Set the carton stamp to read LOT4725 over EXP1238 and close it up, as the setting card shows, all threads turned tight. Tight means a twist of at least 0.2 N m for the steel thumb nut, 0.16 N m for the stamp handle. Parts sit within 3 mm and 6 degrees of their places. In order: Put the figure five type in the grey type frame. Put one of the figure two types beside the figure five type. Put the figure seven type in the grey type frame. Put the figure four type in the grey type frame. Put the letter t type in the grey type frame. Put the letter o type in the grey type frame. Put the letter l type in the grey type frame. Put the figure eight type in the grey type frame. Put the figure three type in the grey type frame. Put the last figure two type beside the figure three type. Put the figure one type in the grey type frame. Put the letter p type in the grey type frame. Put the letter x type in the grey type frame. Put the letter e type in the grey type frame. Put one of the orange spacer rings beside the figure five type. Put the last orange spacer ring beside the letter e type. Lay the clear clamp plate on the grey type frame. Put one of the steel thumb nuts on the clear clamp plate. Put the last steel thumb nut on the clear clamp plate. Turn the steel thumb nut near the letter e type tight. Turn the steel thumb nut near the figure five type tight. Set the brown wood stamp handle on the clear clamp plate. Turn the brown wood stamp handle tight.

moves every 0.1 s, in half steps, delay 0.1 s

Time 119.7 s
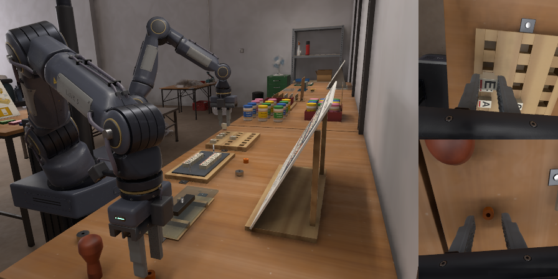C515 R471583360500600500537500593038e416494407 L513574583501600500592499462024e447473587

L468486410
L465498401
L463500397
R498498502 L463500399
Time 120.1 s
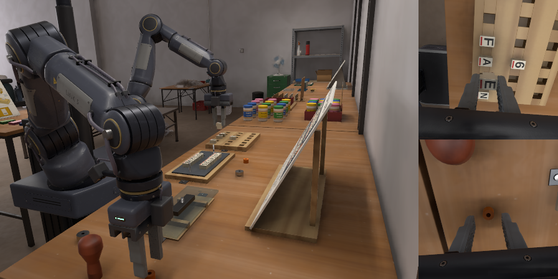C515 R471583360500600500537500593038e416494407 L506570564500600501592500462024e442471585

L463500397
L463500397
L463500397
L463498397
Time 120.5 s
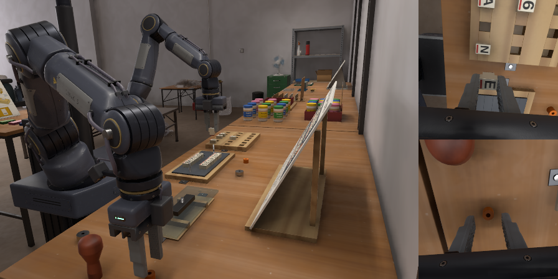C515 R471583361500600500537500593038e415494407 L498571541501600501592500461024e445471583

L463500401
L466506407
L471514418
L481526447
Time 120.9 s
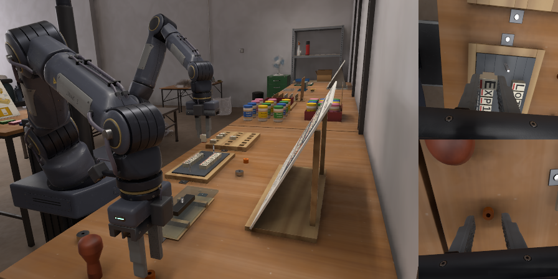C515 R470583360500600500537500593038e415494408 L491572519500600501592500461024e453472577

L490534477
L496524494e524510494
hold
L498500502
